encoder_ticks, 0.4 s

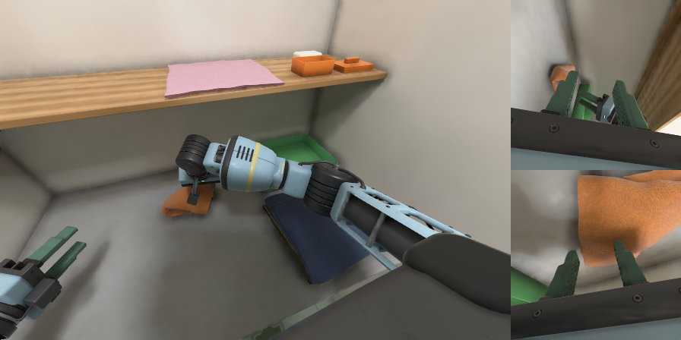R joints 94 9 -69 75 44 -88 68, 636 -30 879, 40 0 -92, 16 99 7, 45. L joints 18 23 8 130 53 -42 -122, 509 259 954, 89 -44 -12, 2 -23 97, 46. Torso joints 413. Base. Head -22 42. Camera 188 -31 1327, 69 -28 -67, -38 -93 0
3118,2153,1261,2899,2552,1052,2821,45,2258,2311,2140,3526,2651,1570,658,46,413,0,0,2048,1797,2526

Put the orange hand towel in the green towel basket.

3099,2160,1285,2885,2544,1067,2872,45,2258,2311,2140,3526,2651,1570,657,46,413,0,0,2048,1799,2526
